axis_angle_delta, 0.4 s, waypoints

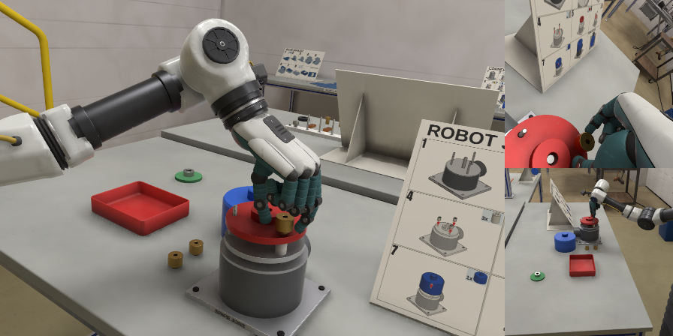R 496 -662 152, -1 0 -100, 23 -97 0, 19, tips 15 24 124, 15 71 125, 6 44 74, -10 41 66, -21 39 60. Base. Camera 79 -900 387, 77 54 -33, 60 -80 8

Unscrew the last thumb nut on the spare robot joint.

position: 0.1 0.0 -0.1; rotation: 0.23 0.75 0.62 0.3; gripper: 1.1; thumb: 0.0 0.5 0.0; index: 0.0 -0.4 0.0; middle: 0.0 0.0 0.0; ring: 0.0 0.0 -0.1; little: 0.0 0.0 0.0
base: 0.0 0.0 0.0
